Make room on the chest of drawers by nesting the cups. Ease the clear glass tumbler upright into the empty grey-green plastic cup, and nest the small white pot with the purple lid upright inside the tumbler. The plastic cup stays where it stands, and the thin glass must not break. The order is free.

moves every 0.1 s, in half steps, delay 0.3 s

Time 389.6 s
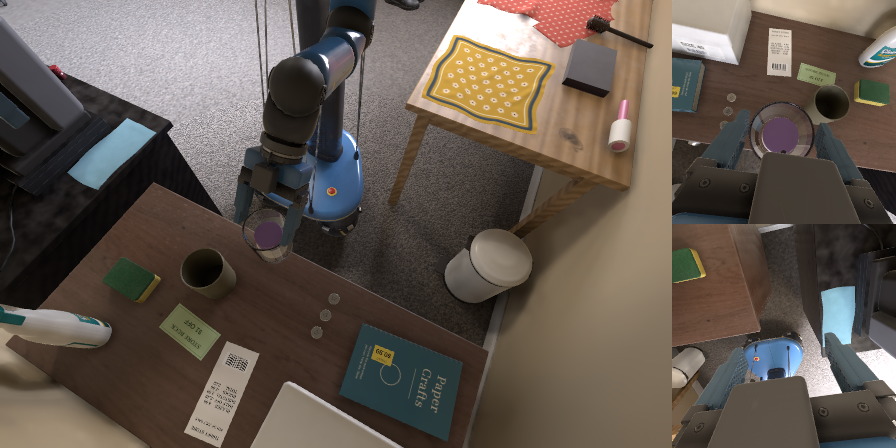C564 R351608354500600500411500546094e386571423 L467622303471577443411500545080e506602408

L429496485
L431496487498500502500
L437498490
L447500490
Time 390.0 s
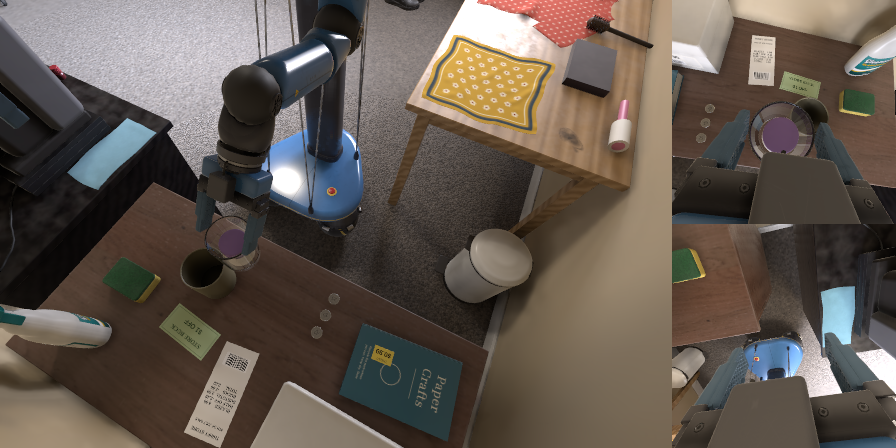C564 R351608354500600500411500546094e386571423 L451622299471577443411500545080e498598402

L459504491
L470508496
L486514499
L496520500
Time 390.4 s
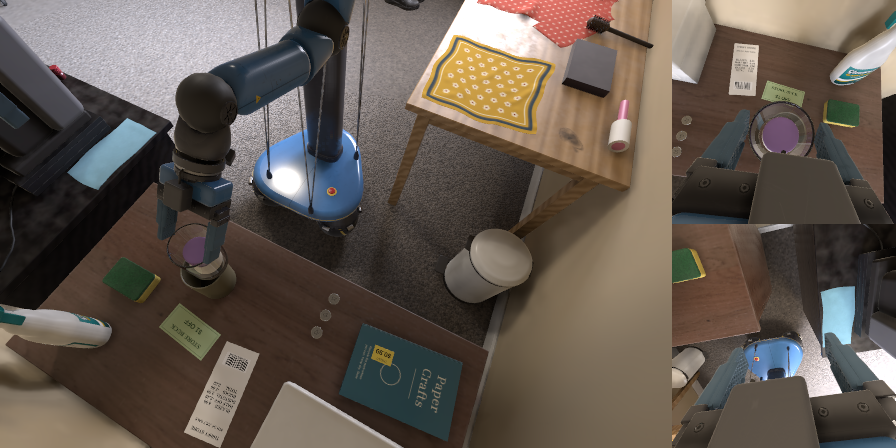C564 R351608354500600500411500546094e386571423 L438622295471576442411499545080e492594397

L500530502
L502538502
L502542502
L500540502
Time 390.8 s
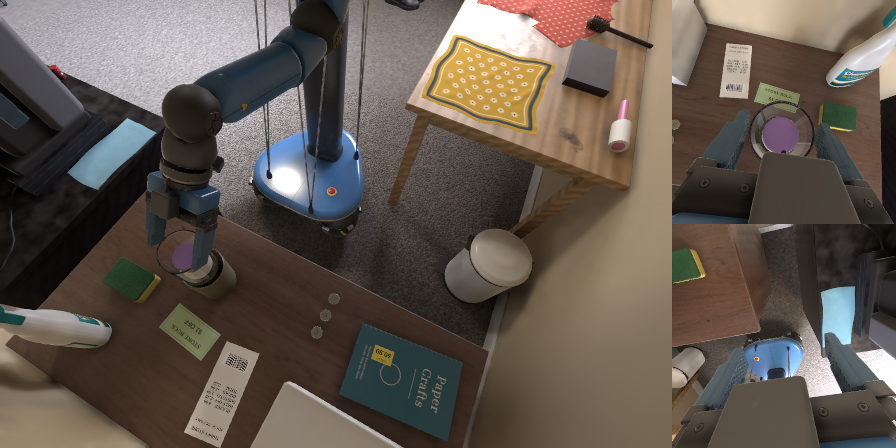C564 R351608354500600500411500546094e386571423 L434627295470576442411499545080e491594397

L500542502
L500542502
L502538502
L502532502
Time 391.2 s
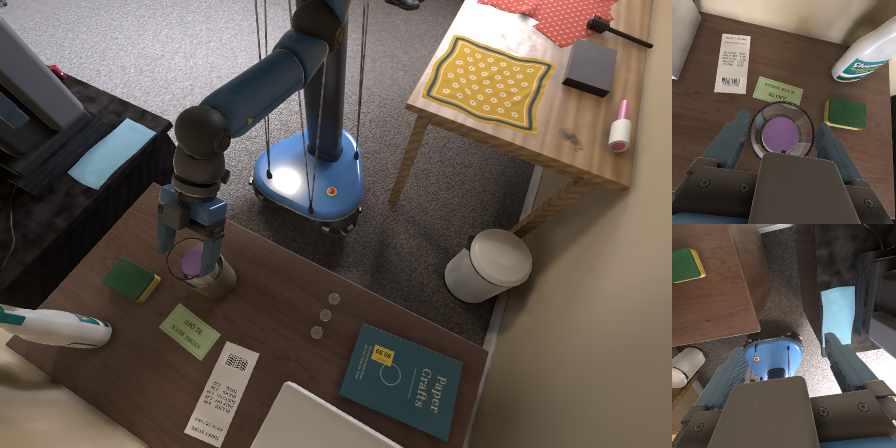C564 R351608354500600500411500546094e386571423 L434638295470576442411499545080e492595398

L502526502
L500518500
hold
L500498502
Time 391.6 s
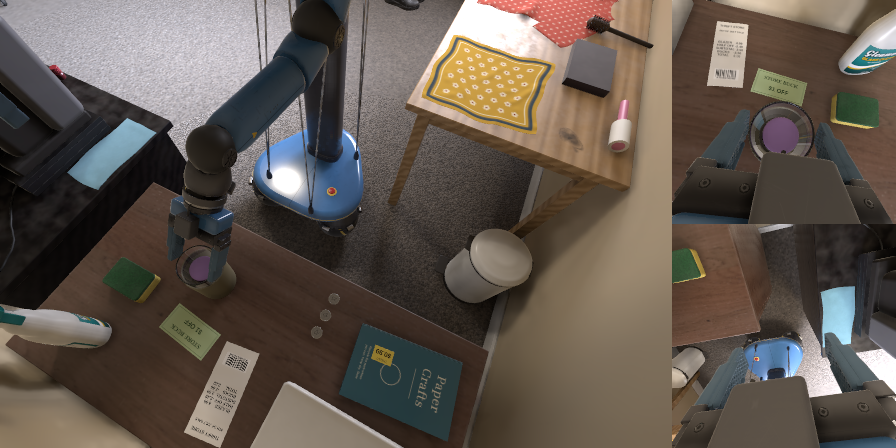C564 R351608354500600500411500546094e386571423 L434646295470576442411499545080e492595398

hold
hold
hold
hold
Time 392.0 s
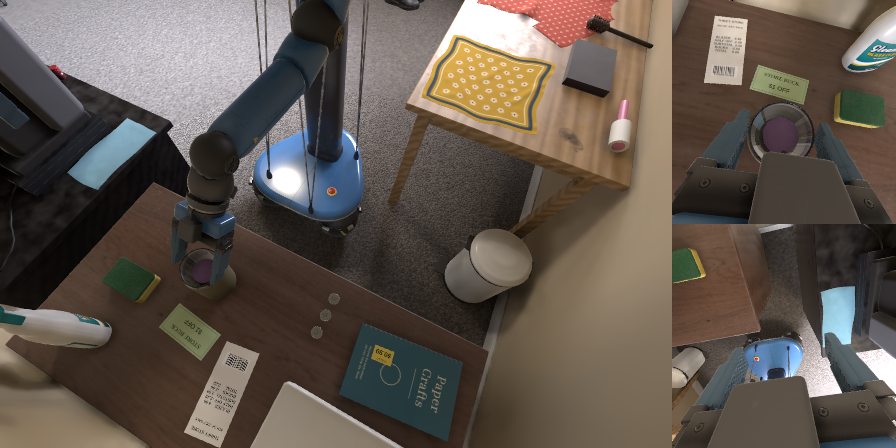C564 R351608354500600500411500546094e386571423 L434648295470576442411499545080e492595398

hold
L502496502
hold
hold
hold
L500498500500500500514
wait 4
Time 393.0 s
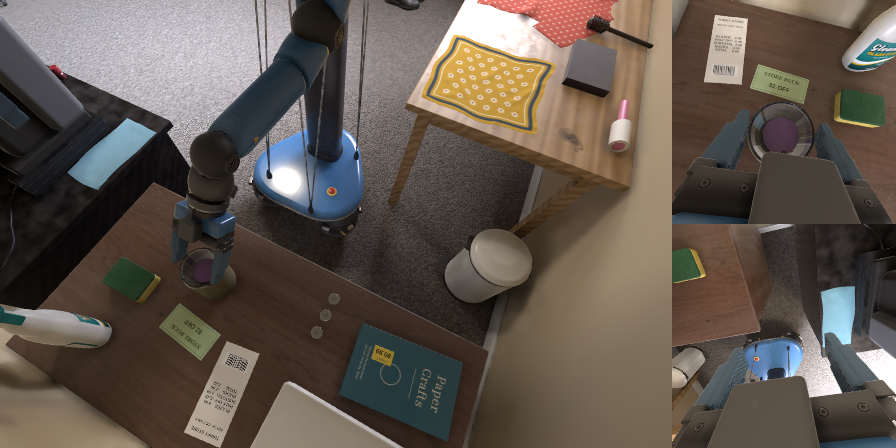C564 R351608354500600500411500546094e386571423 L434648295470576442411499545080e492594398

hold
L502492502
L502476502
L505460508
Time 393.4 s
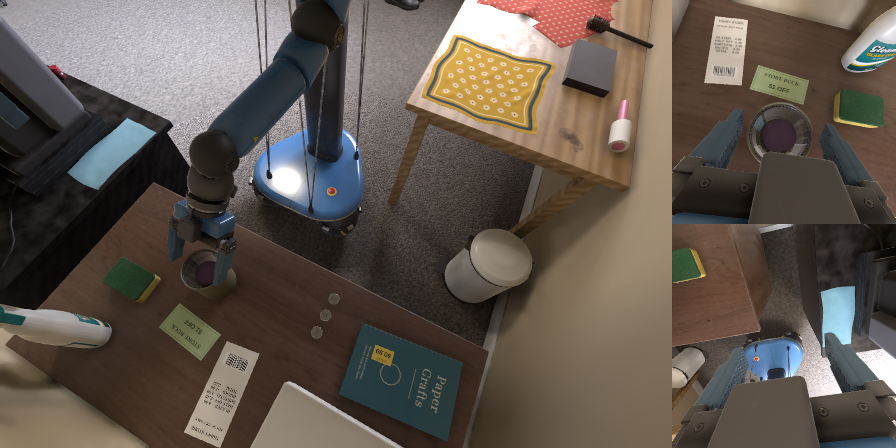C564 R351608355500600500411500546094e386571423 L434647295470576442411499545094e492594398

L511448521
L519444537
L528446554
L532454562
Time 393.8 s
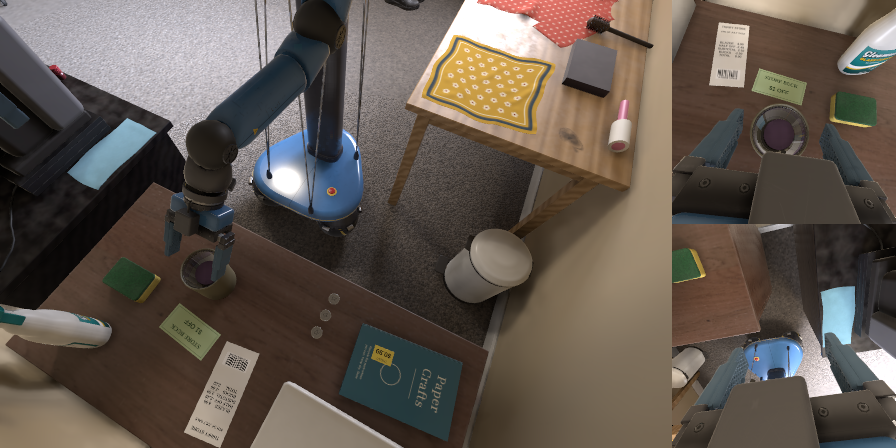C564 R351608354500600500411500546094e386571423 L436637298470576442411499545094e493596400

L532458560
L527466550
L520476535
L511488521
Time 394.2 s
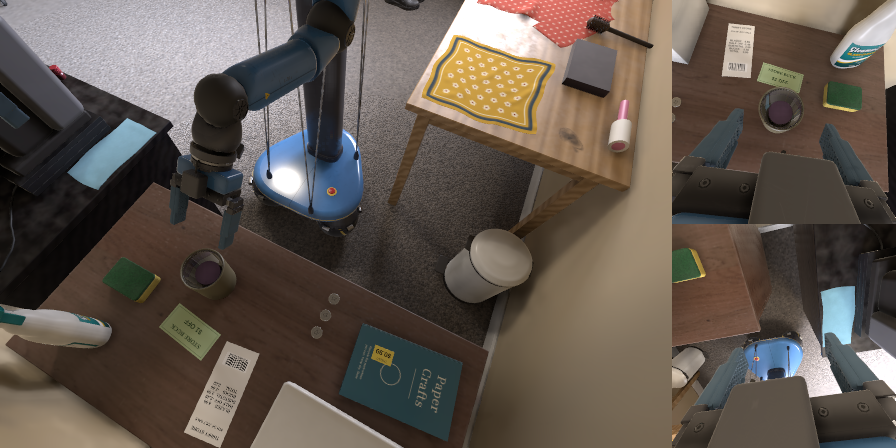C564 R351608355500600500411500546094e386571423 L442628310470576442411499545094e499602411

L503496508
hold
hold
hold
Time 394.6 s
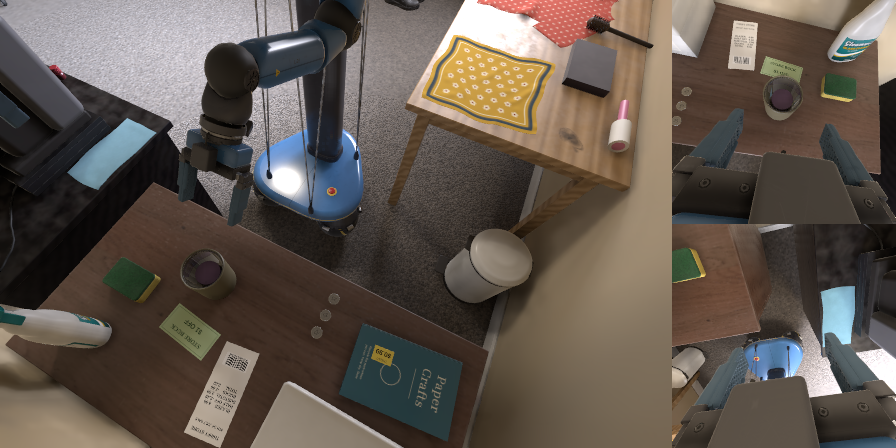C564 R351608355500600500411500546094e386571423 L445625315470576442411499545094e501604415

hold
hold
hold
hold
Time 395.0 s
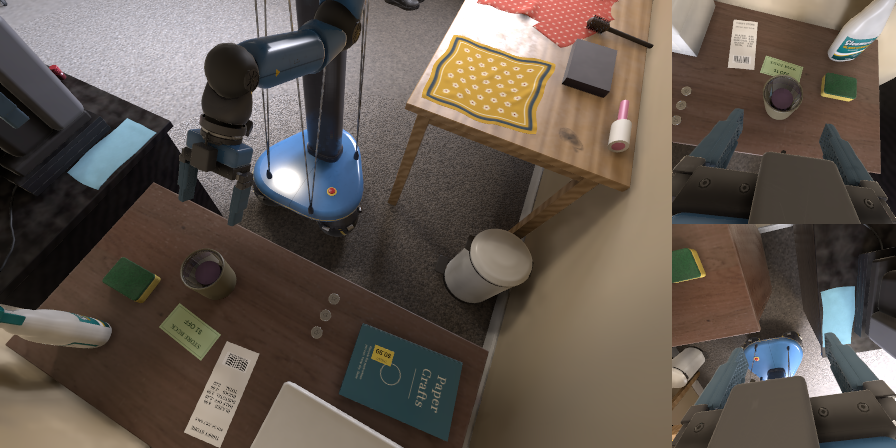C564 R351608355500600500411500546094e386571423 L445625315470576442411499545094e501604415

hold
hold
hold
hold
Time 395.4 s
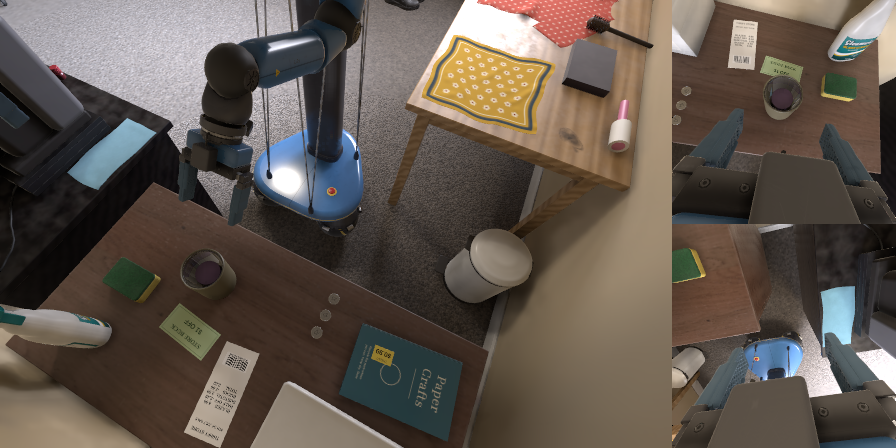C564 R351608355500600500411500546094e386571423 L445625315470576442411499545094e501604415

done
